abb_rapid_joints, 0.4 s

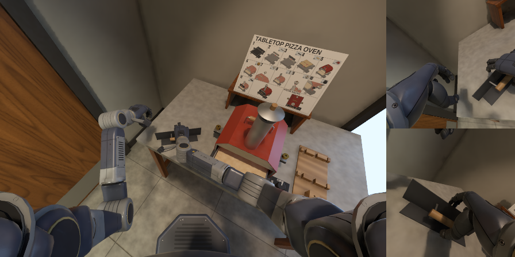R joints -11 31 -54 52 -40 -42 84, 583 83 54, 41 6 -91, 90 14 41, 72, tips 15 3 124, 24 90 125, 6 90 125, -10 40 66, -21 39 59. L joints 17 20 -9 93 18 -65 -18, 578 232 194, 20 -4 -98, -96 17 -21, 39, tips 15 -20 124, 24 -74 125, 6 -74 125, -10 -41 66, -21 -39 59. Torso joints 650. Base. Head 0 53. Camera 108 1 763, 59 0 -80, 0 -100 0
T_ROB_R: MoveAbsJ [-11.0,31.4,-54.4,51.6,-39.5,-42.2,83.8], vmax, fine, tool0;
T_ROB_R: g_MoveTo 72.1;
T_ROB_R: Set_thumb [14.7,2.9,124.2];
T_ROB_R: Set_index [23.8,90.2,125.2];
T_ROB_R: Set_middle [6.1,89.8,125.5];
T_ROB_R: Set_ring [-9.7,40.1,66.1];
T_ROB_R: Set_little [-21.1,39.0,59.5];
T_ROB_L: MoveAbsJ [17.3,19.8,-8.8,92.7,18.0,-65.2,-18.1], vmax, fine, tool0;
T_ROB_L: g_MoveTo 39.3;
T_ROB_L: Set_thumb [15.5,-19.7,124.2];
T_ROB_L: Set_index [23.7,-74.2,125.4];
T_ROB_L: Set_middle [6.4,-74.0,125.2];
T_ROB_L: Set_ring [-9.8,-40.6,66.3];
T_ROB_L: Set_little [-21.0,-38.6,59.4];
Set_torso [650.3];
Set_base [0.0,0.0,0.0];
Set_head [0.1,53.4];

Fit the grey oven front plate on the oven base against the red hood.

T_ROB_R: MoveAbsJ [-10.9,31.5,-54.3,51.8,-38.4,-42.3,82.7], vmax, fine, tool0;
T_ROB_R: g_MoveTo 61.2;
T_ROB_R: Set_thumb [14.7,8.9,124.2];
T_ROB_R: Set_index [23.8,84.2,125.2];
T_ROB_R: Set_middle [6.1,84.8,125.5];
T_ROB_R: Set_ring [-9.8,40.4,66.0];
T_ROB_R: Set_little [-20.8,39.0,58.9];
T_ROB_L: g_MoveTo 39.2;
T_ROB_L: Set_thumb [15.9,-20.0,124.2];
T_ROB_L: Set_middle [6.3,-73.4,125.2];
T_ROB_L: Set_ring [-9.8,-40.6,65.8];
T_ROB_L: Set_little [-20.7,-38.5,59.4];
Set_head [0.1,53.3];
